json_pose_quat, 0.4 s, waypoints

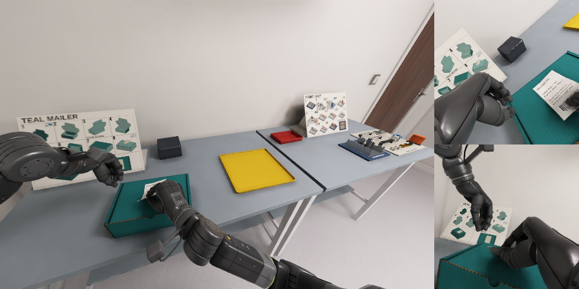R 456 58 122, 60 60 -53, 70 -7 71, 0, tips 16 40 124, 17 50 125, 7 45 63, -11 43 56, -22 42 51. L 529 154 149, 2 -12 -99, -96 27 -5, 8, tips 15 -35 124, 21 -58 125, 4 -59 125, -13 -59 122, -27 -61 109. Base. Head -20 29. Camera 115 -29 505, 79 -30 -54, -34 -94 3
{"right": {"position": [0.456, 0.058, 0.122], "rotation": [0.048, 0.551, 0.679, 0.484], "gripper": 0.000, "thumb": [0.016, 0.040, 0.124], "index": [0.017, 0.050, 0.125], "middle": [0.007, 0.045, 0.063], "ring": [-0.011, 0.043, 0.056], "little": [-0.022, 0.042, 0.051]}, "left": {"position": [0.529, 0.154, 0.149], "rotation": [0.030, 0.603, -0.796, 0.056], "gripper": 0.008, "thumb": [0.015, -0.035, 0.124], "index": [0.021, -0.058, 0.125], "middle": [0.004, -0.059, 0.125], "ring": [-0.013, -0.059, 0.122], "little": [-0.027, -0.061, 0.109]}, "base": [0.000, 0.000, 0.000], "head": [-0.348, 0.502]}

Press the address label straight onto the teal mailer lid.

{"right": {"thumb": [0.018, 0.051, 0.120], "index": [0.019, 0.038, 0.120], "middle": [0.006, 0.045, 0.063], "little": [-0.022, 0.042, 0.050]}, "left": {"position": [0.527, 0.080, 0.136], "rotation": [0.033, 0.509, -0.856, 0.080], "gripper": 0.009, "middle": [0.004, -0.058, 0.126]}}
